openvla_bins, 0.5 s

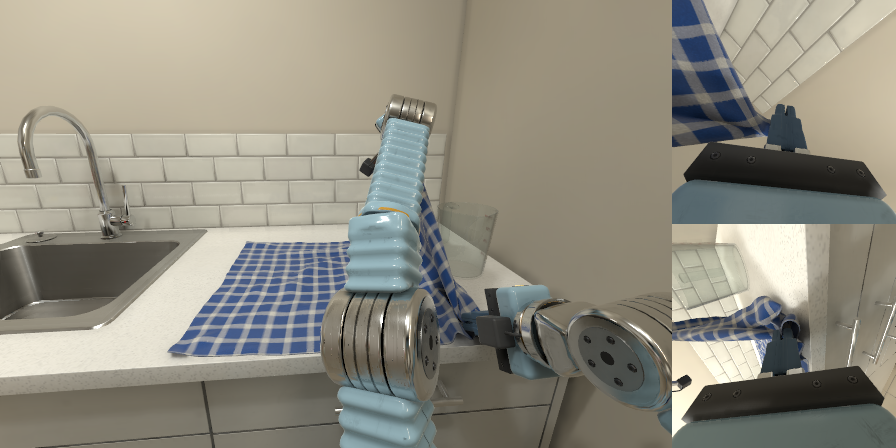R 207 145 430, -11 24 96, 7 97 -23, 2. L 135 -188 665, 11 -14 98, -59 -81 -5, 2. Camera 1203, 0 -96 -29

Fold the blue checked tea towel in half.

102 132 128 113 133 190 0 114 134 131 122 122 130 0
